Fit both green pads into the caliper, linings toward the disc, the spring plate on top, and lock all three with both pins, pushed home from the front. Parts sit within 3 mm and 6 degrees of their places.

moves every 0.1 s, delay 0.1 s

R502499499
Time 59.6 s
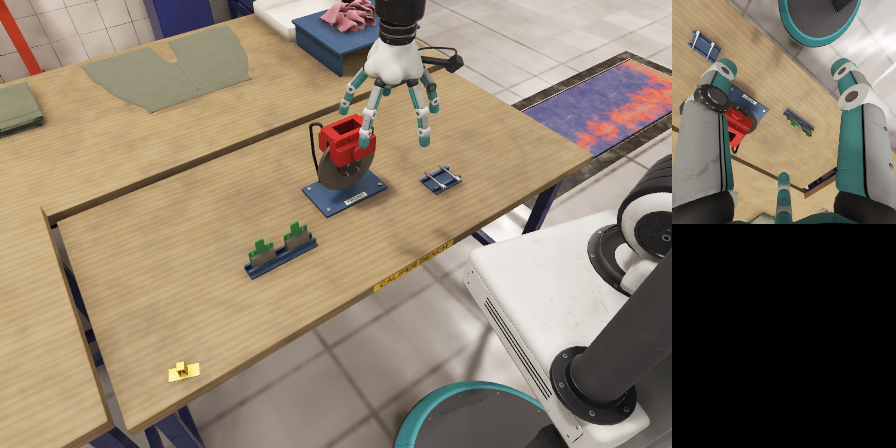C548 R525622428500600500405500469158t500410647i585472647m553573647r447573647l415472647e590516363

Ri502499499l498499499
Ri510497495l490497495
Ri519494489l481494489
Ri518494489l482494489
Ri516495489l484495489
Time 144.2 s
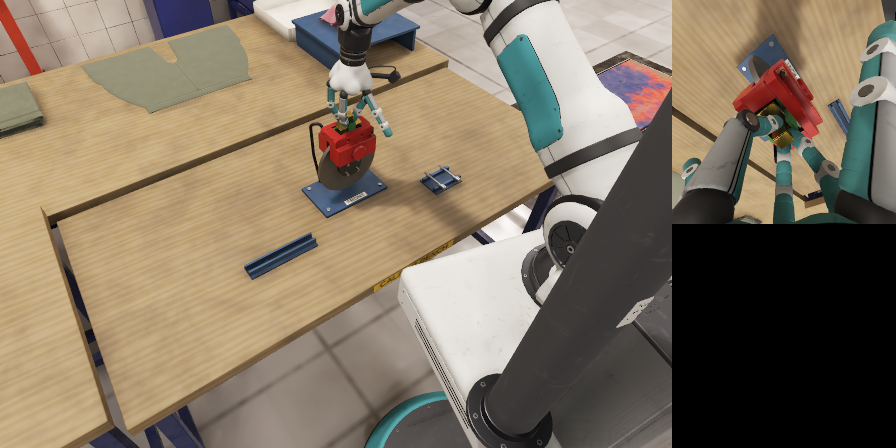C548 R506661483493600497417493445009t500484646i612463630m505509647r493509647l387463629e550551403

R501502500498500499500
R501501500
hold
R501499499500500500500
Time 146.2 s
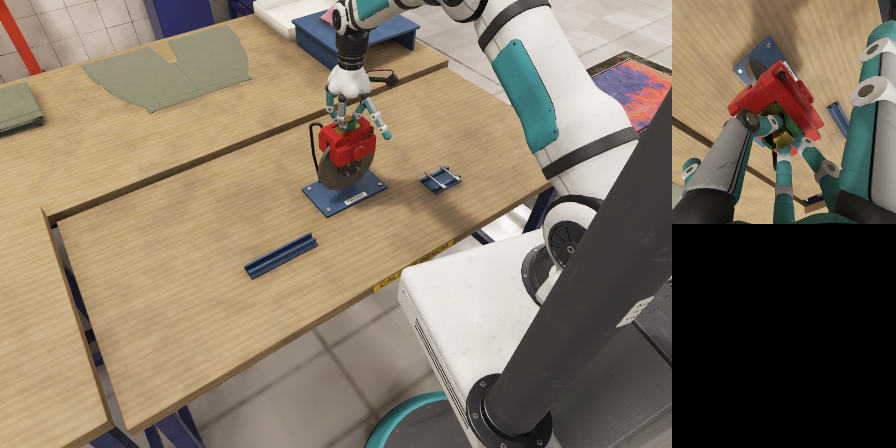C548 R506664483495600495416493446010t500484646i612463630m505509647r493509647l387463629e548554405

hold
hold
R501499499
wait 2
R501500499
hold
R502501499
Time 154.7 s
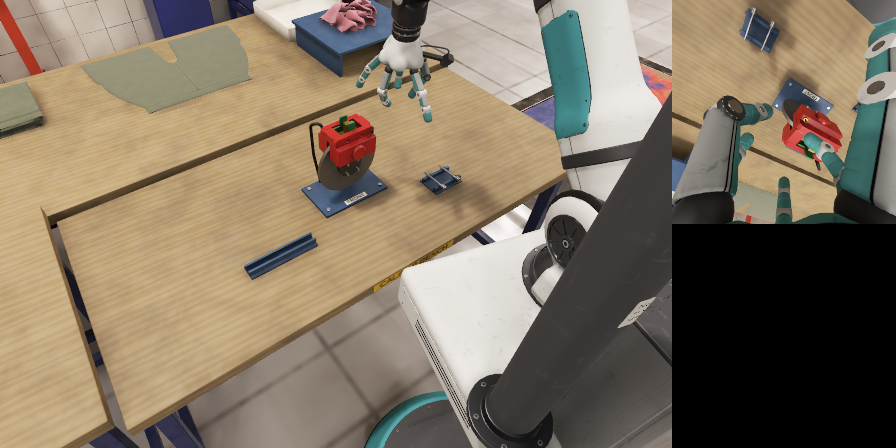C548 R538648487498600509401499484096t500466646i612463629m520528647r442580643l452485653e564537395

R538524501502508503500r494508493l505501498
R534528502502507504500i500500499r495507493l504501498
R532531502502507504500r495507493l504501498
R529534501501506503500i500501500l504502498
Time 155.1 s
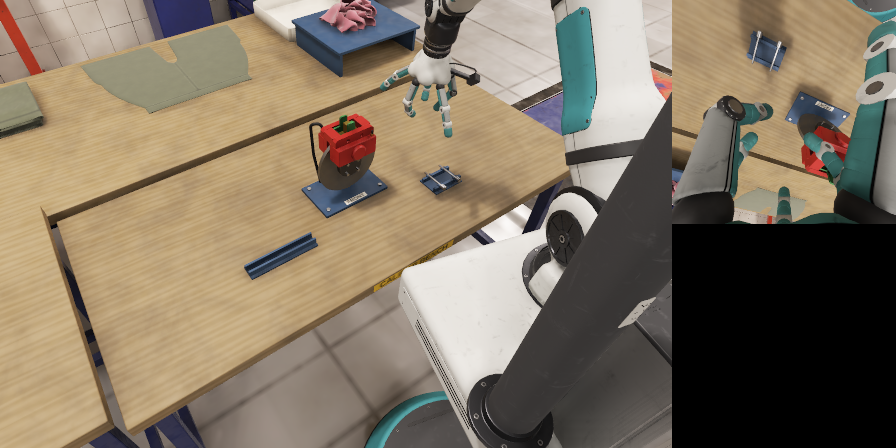C548 R553658488494599512400495495104t500466646i612463629m520528647r435590634l458486651e571538398

R526536501501505503500l504502498
R521539501501504502500l504501498
R517541500501502501500l504501498
R513542499l504501498
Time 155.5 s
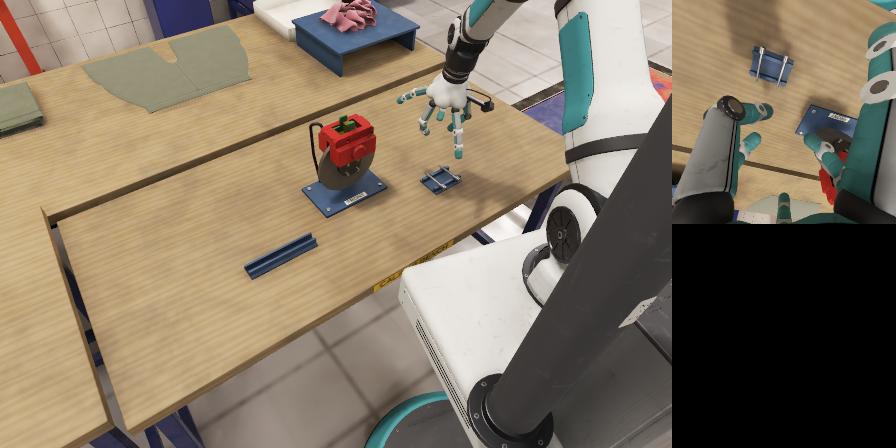C548 R564674489491599513401490503108t500465646i612464629m520528647r432595630l463488649e576544404

R510543499i500499500l503501498
R508543499
R506541499
R504532498
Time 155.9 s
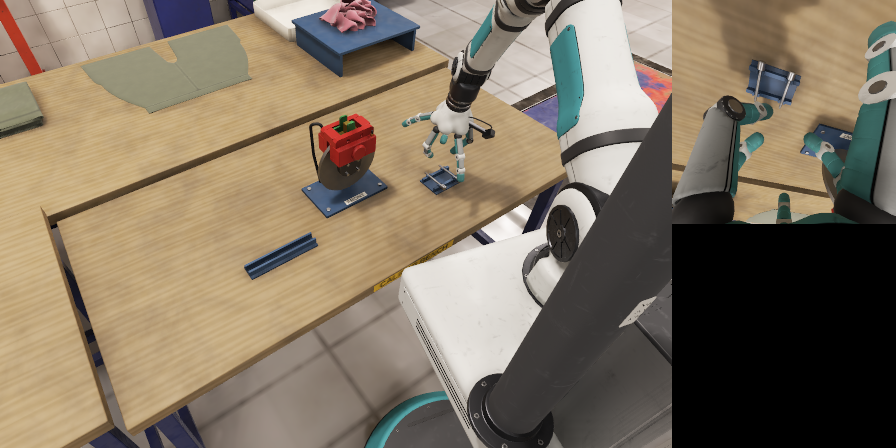C548 R569692489491599514401490503108t500465646i612464629m520528647r431595630l467489647e578555412

R502521499
R501510499
hold
hold
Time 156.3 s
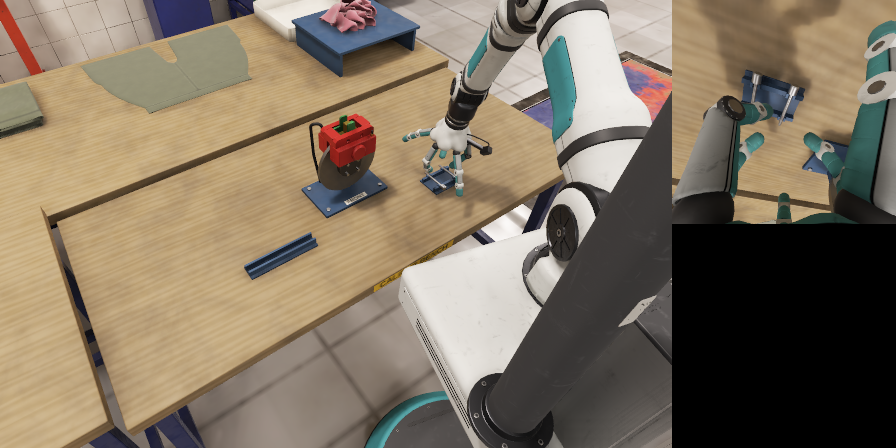C548 R570703489491599514401490503108t500465646i612463629m520528647r431595630l467489646e578562416

hold
hold
R500499499
R499499499
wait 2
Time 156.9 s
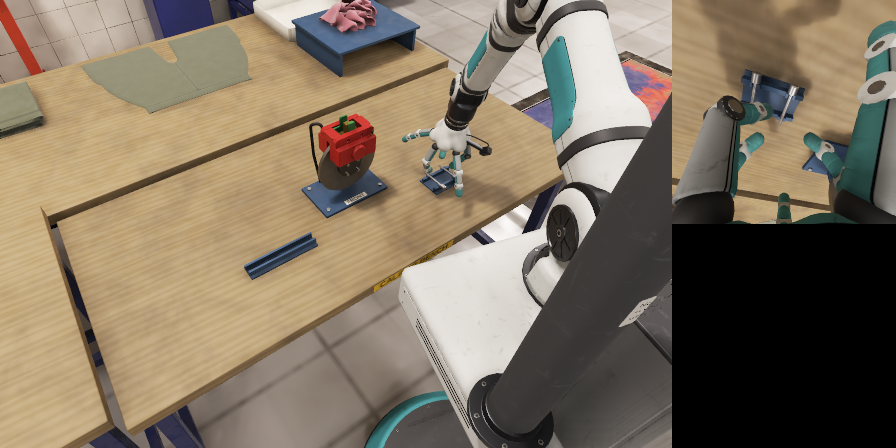C548 R569703489491599514401490503108t500465646i612463629m520528647r431595630l467489646e578562416

hold
Ri496502503m506508501l504501500
Ri488504509m509511502
Ri488504509m509511502
Ri487504508m509512501
Ri487504508m508512500
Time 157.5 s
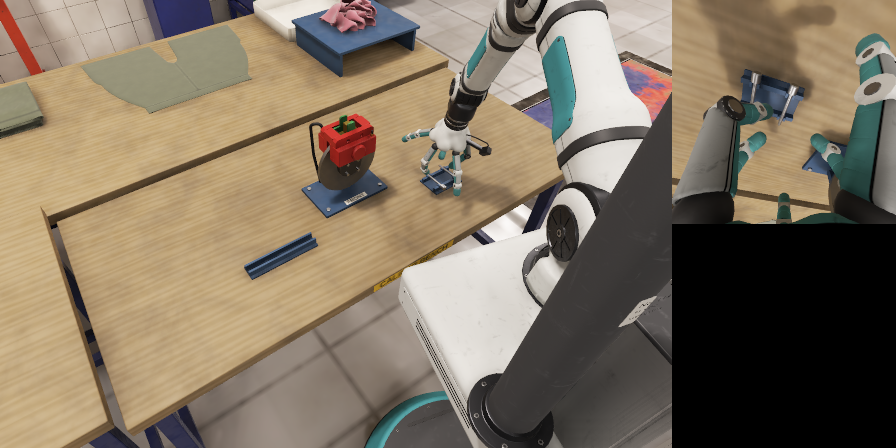C548 R569703489491599514401490503116t500465646i603467636m528537648r431595630l470490646e578562416

Ri487504507m508512500
Ri487504506m508512499
Ri486505506m509512498
Ri486505505m509512498
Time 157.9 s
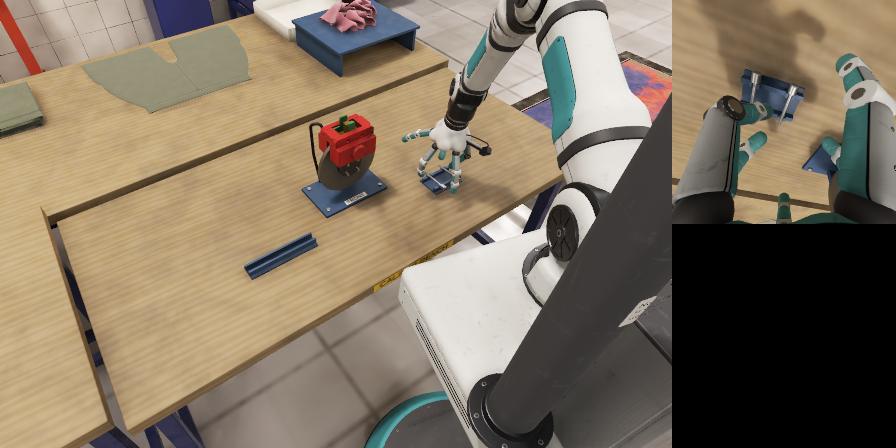C548 R569703489491599514401490503127t500465646i588471645m537552649r431595630l471490646e578562416

Ri486505504m509512497
Ri486505503m509512496
Ri486504503m508512495
Ri486504502m508511495
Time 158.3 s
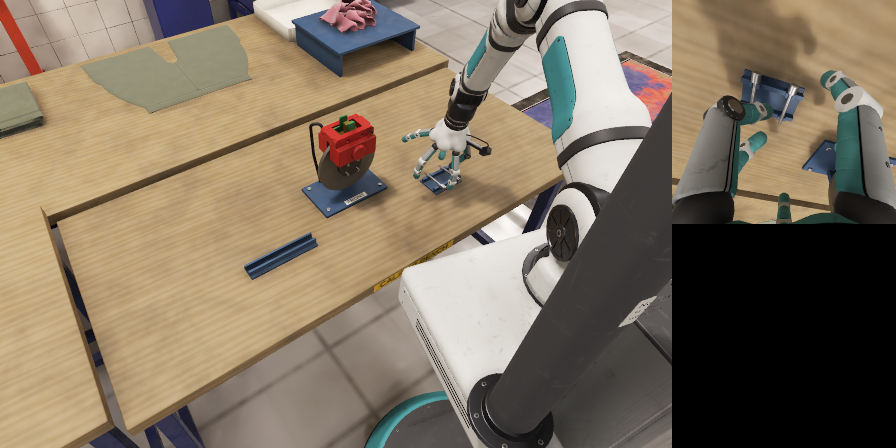C548 R569703489491599514401490503139t500465646i571477650m548566646r431595630l471490646e578562416

R501499498500503501500i486504501m508511494
R502500497500507501500i486505500m508511493
R502501497499510502500i486505500m507509494
R502502496498511502500i486505499m505506496
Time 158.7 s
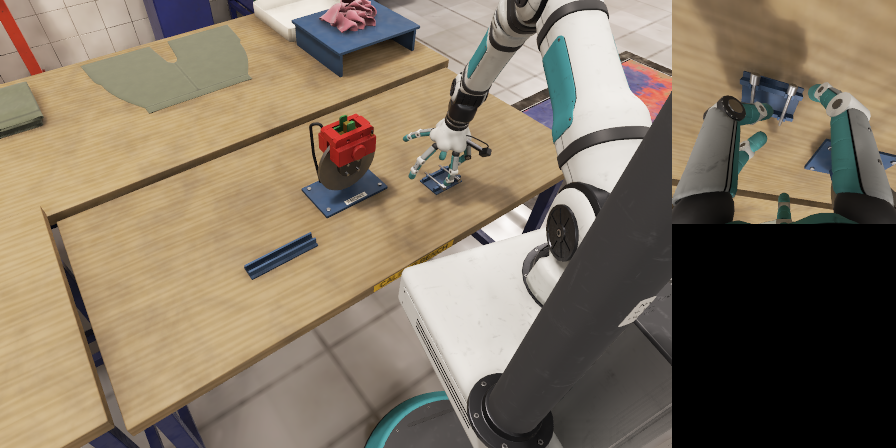C548 R570703489491599514401489508150t500465646i554482652m558580639r431595630l471490646e578561416

R502502496498512502500i486504498m503504498
R502502496499512502500i488504498m503504498
R503502496499512503500i491503497
R503501496499512503500i494502497m502504498
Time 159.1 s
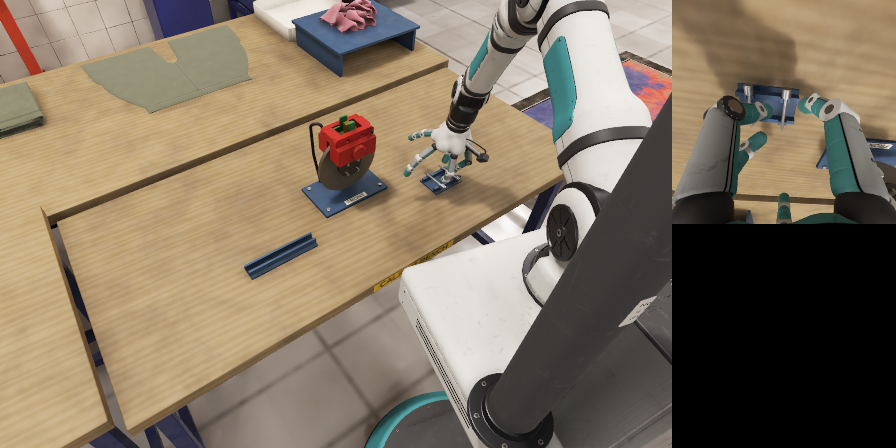C548 R570704488490599514404487525156t500465646i537488651m563586635r431595630l471490646e578562416

R502501496499513502500i495501497m502504498
R502501496499513502500i496501498m502503498
R502502496499512503500i498501499m503503497
R503502496500512503500m503503497
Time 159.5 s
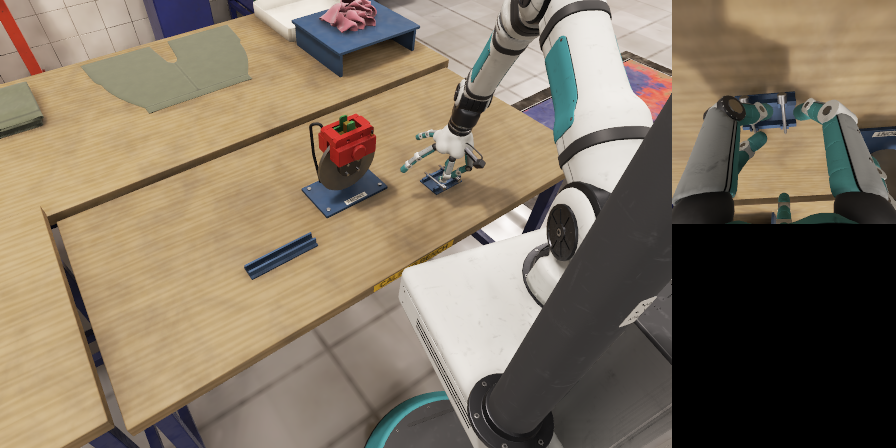C548 R571705486489598514411484543158t500465646i530490647m566591632r431595630l471490646e579562416

R503501495500512503500
R502501495500512503500m502503497
R502501496500512502500
R502502496499513502500
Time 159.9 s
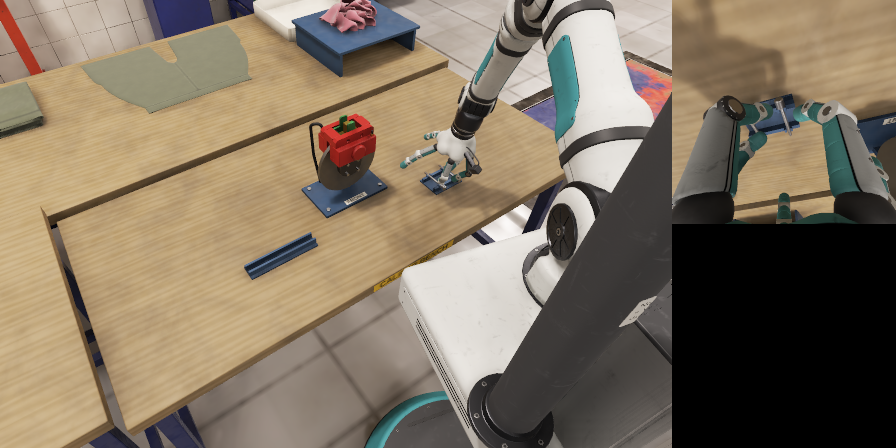C548 R572706485487598516421480558158t500465646i529491647m567593631r431595630l471490646e580561416

R503502496500513503500
R503502496500512503500
R502501496500512503500
R502501496500512503500
